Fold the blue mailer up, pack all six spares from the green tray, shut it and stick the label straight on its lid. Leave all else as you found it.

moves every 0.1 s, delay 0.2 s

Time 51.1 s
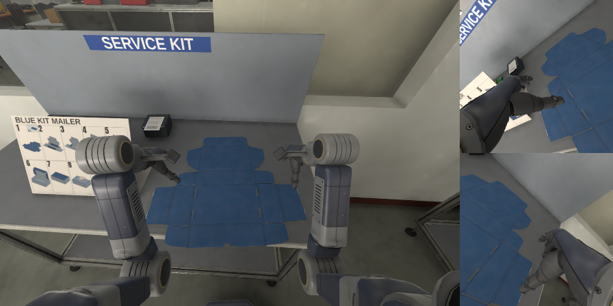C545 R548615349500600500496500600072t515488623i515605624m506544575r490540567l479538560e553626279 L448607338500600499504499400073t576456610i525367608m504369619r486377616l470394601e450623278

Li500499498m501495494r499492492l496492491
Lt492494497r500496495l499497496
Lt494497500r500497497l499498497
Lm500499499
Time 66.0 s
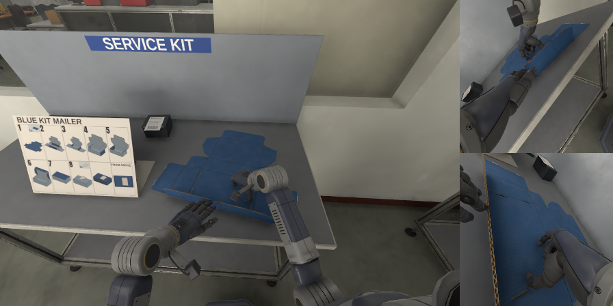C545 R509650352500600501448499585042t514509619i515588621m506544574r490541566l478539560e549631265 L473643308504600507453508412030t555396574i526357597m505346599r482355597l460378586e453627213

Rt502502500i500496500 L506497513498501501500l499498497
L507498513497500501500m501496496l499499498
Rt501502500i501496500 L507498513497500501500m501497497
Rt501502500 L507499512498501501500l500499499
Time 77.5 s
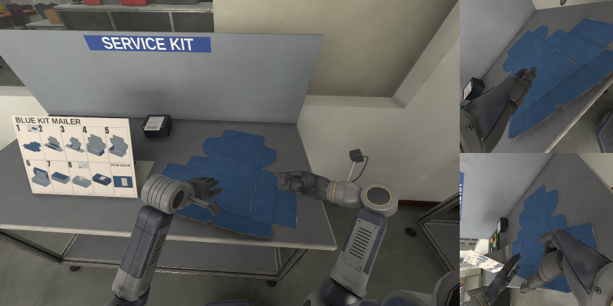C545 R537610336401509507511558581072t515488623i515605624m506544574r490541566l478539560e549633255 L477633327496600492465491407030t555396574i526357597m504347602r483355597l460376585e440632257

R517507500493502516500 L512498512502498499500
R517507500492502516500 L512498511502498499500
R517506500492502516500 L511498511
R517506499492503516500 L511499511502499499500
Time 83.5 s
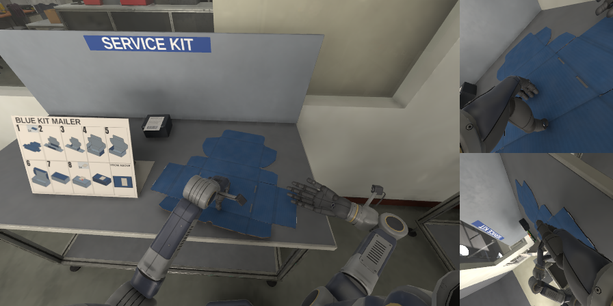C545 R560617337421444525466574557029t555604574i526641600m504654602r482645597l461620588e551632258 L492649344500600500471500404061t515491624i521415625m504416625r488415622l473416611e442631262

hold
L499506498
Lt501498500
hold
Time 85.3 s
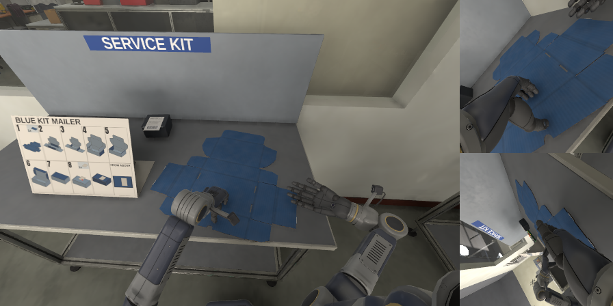C545 R560617337421444525466575557029t555604574i526641600m504654602r482645597l461620588e551632258 L489649331500600500461500408062t515492625i521415625m504415625r488415622l473416611e442633249

L497505486499503501500t501473497i500514499m500508499
L498505490499502501500t502476496m500506499
Lt502489499i500504500m500502500
Lt500505501i500502500m500498501
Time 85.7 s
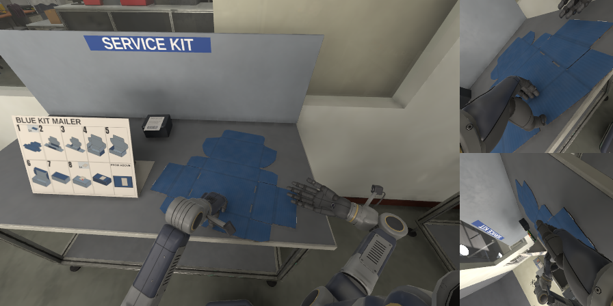C545 R560617337421444525466574557029t555604574i526641600m504654602r482645597l461620588e551632258 L488649326500600500457500410041t515476623i521421625m504420624r488415622l473416611e442633244

Lt499512502i500501500m500497501
Lt499514502i500499500m500497500
Lt499512501i500498500
L499505497t500510501m500498500
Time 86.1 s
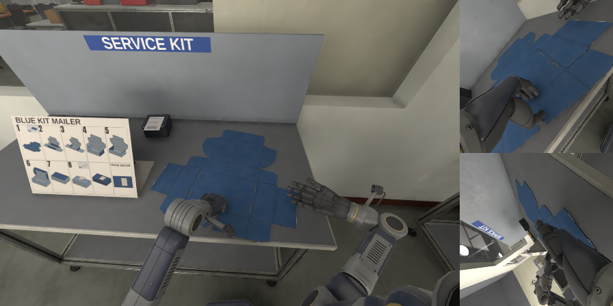C545 R560617337421444525466574557029t555604574i526641600m504654602r482645597l461620588e551632258 L488649325500600500457500410041t516476623i520420625m504419625r488415622l473416611e442633242

L499502498500500500500i501498500
L500495499501499499500t500511501i501497500m500497500r500498500l500499499
L501488501503497498500t500510501i500497500r500499500l499496499
L502484503504497498500t500516500i500488500m500489500r500490500l500493498
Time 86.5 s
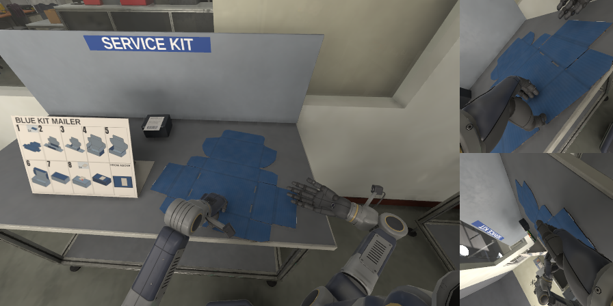C545 R560617337421444525466575557029t555604574i526641600m504654602r482645597l461620588e551632258 L488649325500600500457500410050t515483624i521418625m504417625r488415622l473416611e442633242

L502487502504497499500t500515500l500492498
Lt500510500l499492497
Lt500503500l499494498
hold
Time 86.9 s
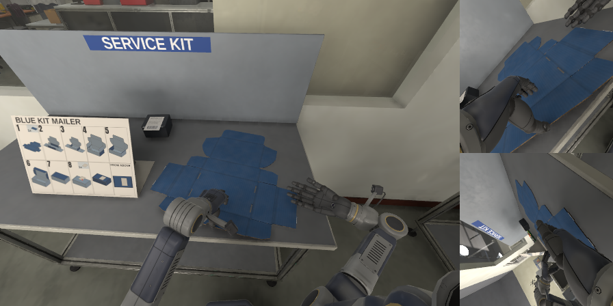C545 R560617337421444525466575557029t555604574i526641600m504654602r482645597l461620588e551632258 L489644327502600505461506408079t515500624i521407625m504407625r488406622l473410609e442633243

Lt500499500
Lt502498500i500498500l500498499
Lt526483501i501489498m500493501r500498500
Lt551456490i502474491m500479499r499486498l498495498
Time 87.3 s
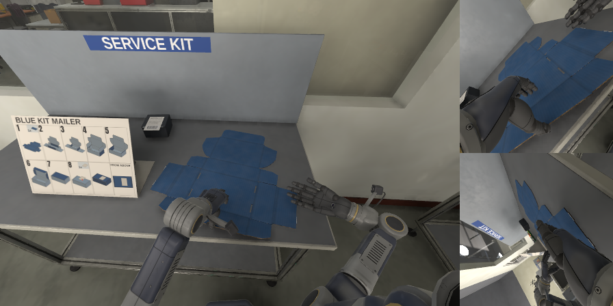C545 R560617337421444525466575557029t555604574i526641600m504654602r482645597l461620588e551632258 L489644327502600505461506408081t515501624i521406625m504406625r488405622l472405607e442633243

Lt554431472i504464482m500458489r497474493l493484491
Lt525419455i504468479m500452479r495459480l490478485
Lt490433458i503480484m500466480r496469483l491479483
Lt478462476m501488490r498480485l493485485
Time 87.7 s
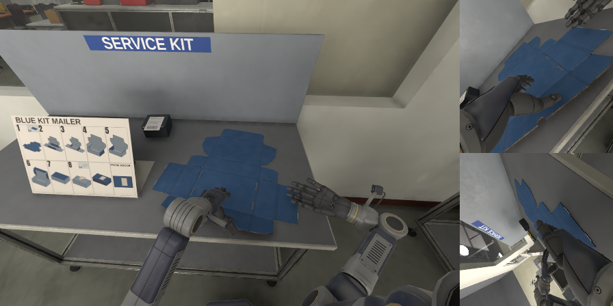C545 R560617337421444525466575557029t555604574i526641600m504654602r482645597l461620588e551632258 L489644327502600505461506408061t574449608i524373613m504372620r486384618l468396603e442633243

Lt488488493i501494494m501495494r499491492
Lt493496499i501496495
L501500500501500499500m500497497l499497496
L504503503502499499500i500500499r500499498l500497497
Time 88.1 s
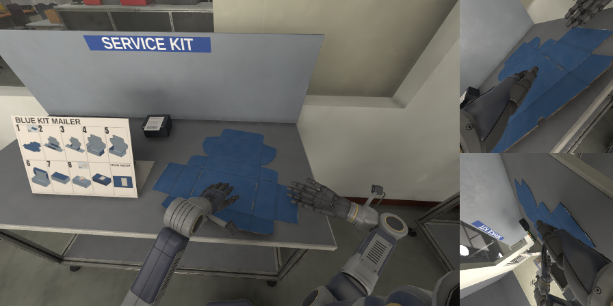C545 R560617337421444525466575557029t555604574i526641600m504654602r482645597l461620588e551632258 L489644327502600505461506408030t559398575i526358599m505349603r482355598l461380589e442633243

L507508505504498498500i500501500
L509512507507497497500t501500500i500501500l500498497
L511515508508497497500i500497496r500499498l499498497
L513515509508497497500t499500500l499499498
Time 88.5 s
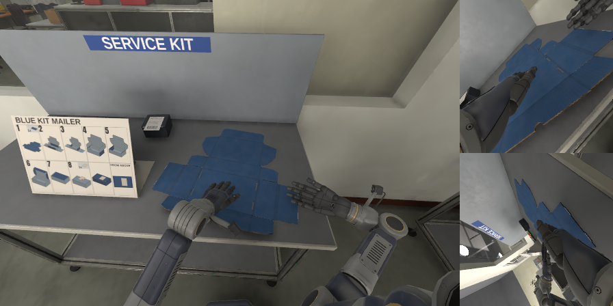C545 R560617337421444525466575557029t555604574i526641600m504654602r482645597l461620588e551632258 L492646329505599510464511407028t556396574i526360602m505347602r482356599l461378586e442633242

L513515509508497497500l499500500
L511514508508497497500l500501501
L509513507507497498500r500497497
L508513506506498498500
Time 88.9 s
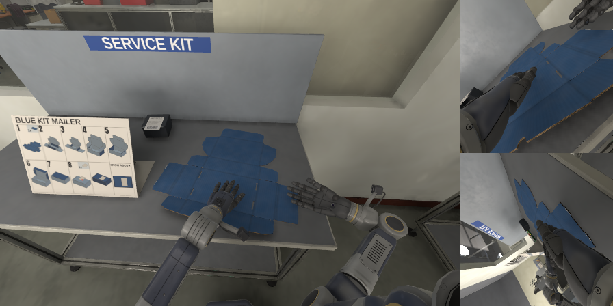C545 R560617337421444525466575557029t555604574i526641600m504654602r482645597l461620588e551632258 L498653334508597522469523408028t556396574i526360601m505347602r483358601l460377585e442633237

L506512505505499498500r500497496
L504511504504499499500r500498497
L502510502503499499500r500500499
L501508501r500501501
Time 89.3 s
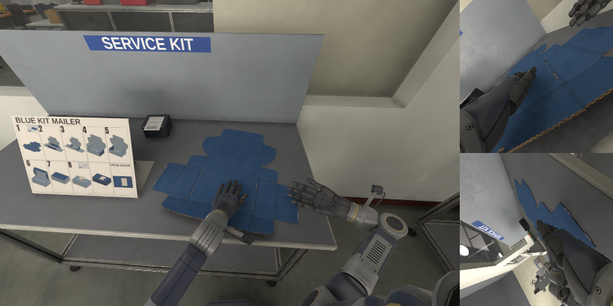C545 R560617337421444525466575557029t555604574i526641600m504654602r482645597l461620588e551632258 L501659337510595530472531409028t556396574i526360601m505347602r483355597l460377585e442633236

L499505500r500501501
L499501500501500500500
hold
hold
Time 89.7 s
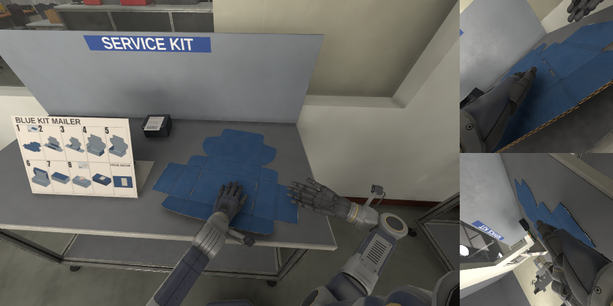C545 R560617337421444525466575557029t555604574i526641600m504654602r482645597l461620588e551632258 L502662338510594532473533410028t556396574i526360601m505347602r483355597l460377585e442633235

L499500499
L499502499
L499505499
L500506499
L500506499
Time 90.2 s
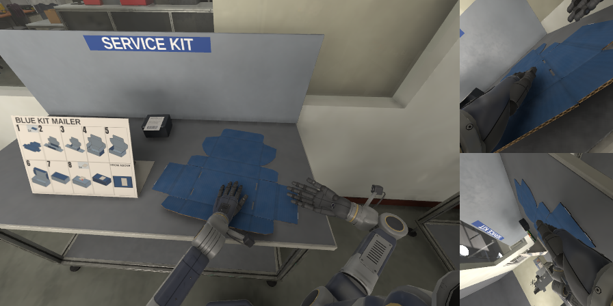C545 R560617337421444525466575557029t555604574i526641600m504654602r482645597l461620588e551632258 L502662338510594532473534410028t556396574i526359601m505347602r483355597l460377585e442633235

L500506499
L499507499i501498496
L499507499i501498497m500500501
L499507499
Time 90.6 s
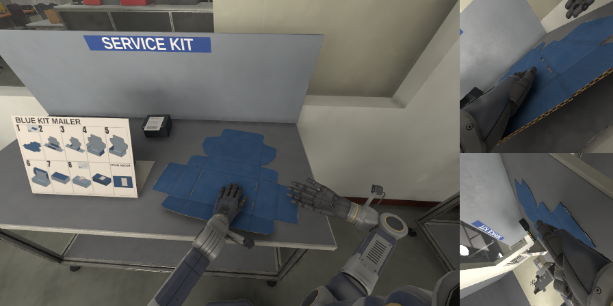C545 R560617337421444525466575557029t555604574i526641600m504654602r482645597l461620588e551632258 L502665338510594533473535410029t556396574i526358599m505347601r483355597l460377585e442633235

Li502499498
L499507500i502500498m499500500
Li501503502m499501501
L499507499i501503501r499502502
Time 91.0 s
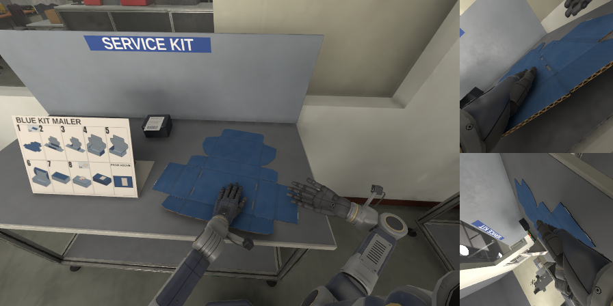C545 R560617338421444525466574557029t555604574i526641600m504654602r482645597l461620588e551632259 L502666338511593534473536411031t556396574i526356597m505345600r483354596l460377585e442633234

L500508499i502501498
Lr499502503
L499507499m500503503
L499508499i501501501m500504504
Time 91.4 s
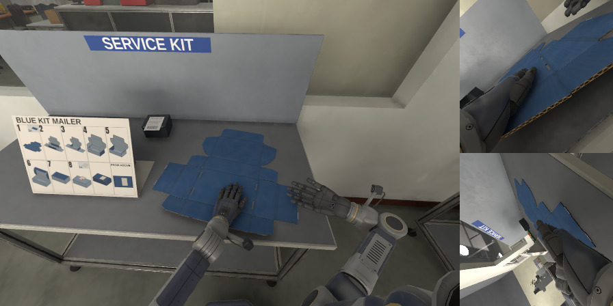C545 R560617338421444525466574557029t555604574i526641600m504654602r482645597l461620588e551632259 L502666339511593535473537411032t556396574i527355594m504344599r482353595l460377585e442633234

Li500501502m500505506r500504505
Lt499500500i500501503r500505506
Li500502503m500505506
Li500502503m500507508r500505506l501501501
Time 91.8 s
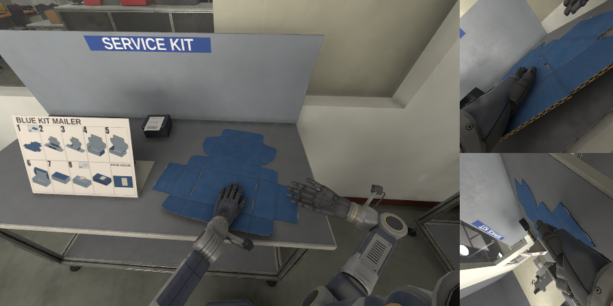C545 R560617338421444525466574557029t555604574i526641600m504654602r482645597l461620588e551632259 L502667339511593536473537411032t556396574i528355593m504344598r482353595l460377585e442633234

Lt501500500i500502503m500508508r500506506
L499508496t501500500i500502504m500508508
L498509492495501501500l501501501
L496509487495503501500r500505506
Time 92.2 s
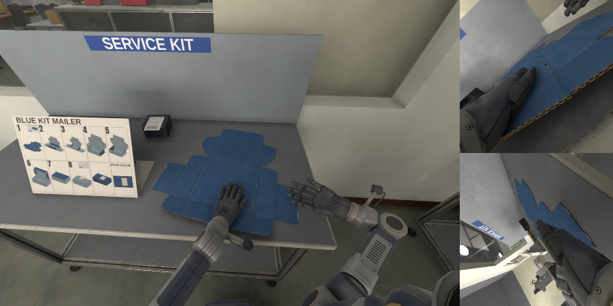C545 R560617338421444525466574557029t555604574i526641600m504654602r482645597l461620588e551632259 L502666339511593536473538412031t555396574i528355594m504345599r482354596l460378585e442633234

L495509483496503500500i499504504m500510511l500501502
L495509480496503500500t499500500r500506507
L495510479496503501500i499505505r501507508l500501501
L495510479496504501500t499499500i500504504m500508509l499500500
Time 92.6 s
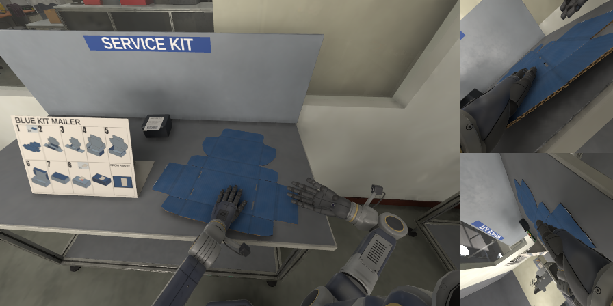C545 R560617337421444525466575557029t555604574i526641600m504654602r482645597l461620588e551632258 L500666335513593536470538413031t556396574i527355595m504345599r482354596l461377585e442632229

L495510479495504501500t502500500i500504505m501509510
L495510478495504501500t500500501i501503504r501507507
L495510478496504501500m502510511
L495510478496504501500t501501500i501505505r501507508
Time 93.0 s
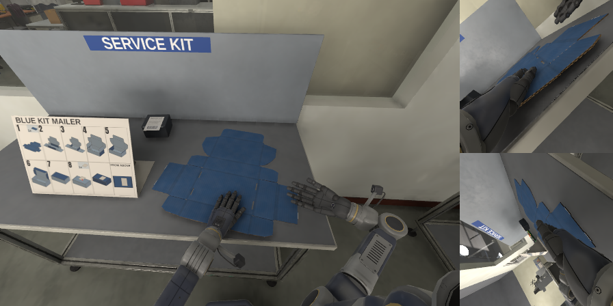C545 R560617337421444525466575557029t555604574i526641600m504654602r482645597l461620588e551632258 L498666328515593535465538414031t556396574i526356595m503345600r482354596l460377585e442630221

L495510478495504501500i500505506m502510511r502507508
L495510479495504502500t501500500m502511511
L495511481495504502500t499499500r502507507
L496511483495504502500t499499500
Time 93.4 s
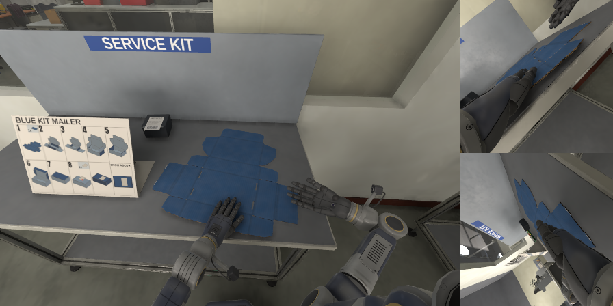C545 R560617337421444525466574557029t555604574i526641600m504654602r482645597l461620588e551632258 L496666321517592534461538416031t556397574i527356596m504345601r482355597l460377585e441628214

L497511485
L498511488495502502500t501501500i501505505r501507507
Lm502511511
Lt501500500
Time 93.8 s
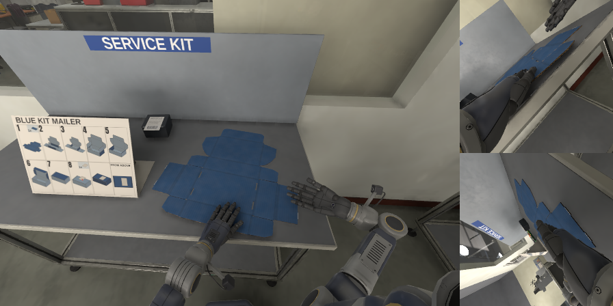C545 R560617337421444525466575557029t555604574i526641600m504654602r482645597l461620588e551632258 L495666317518592534458538418029t555396574i526356597m504346601r482355597l460377585e438626210

Lt500500501
R499499499
R495499503499499499500 L498505492496501502500
R489499508497497499500 L497498490t501501500
